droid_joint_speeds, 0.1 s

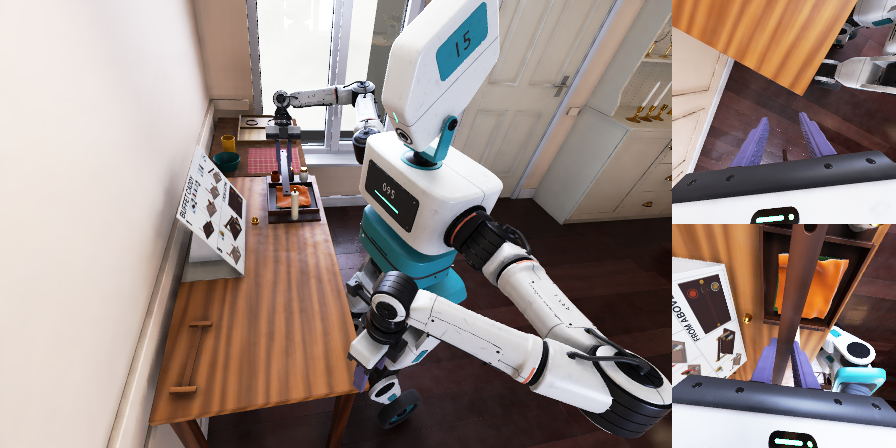R joints 70 122 -80 99 -51 85 81, 218 -528 181, 15 46 -87, -95 31 0, 25. L joints 116 70 -110 130 -80 88 -12, 340 280 178, 0 0 -100, -94 -33 0, 55. Torso joints 331. Base. Camera 601 499 837, -41 -65 -64, -88 47 9

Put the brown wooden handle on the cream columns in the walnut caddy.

[-0.04, 0.06, -0.21, -0.62, 0.04, 0.23, -0.68, 1.00, 0.00, 0.00, 0.00, 0.00, 0.00, 0.00, 0.00, 0.57, 0.000, 0.000, 0.000, 0.00]
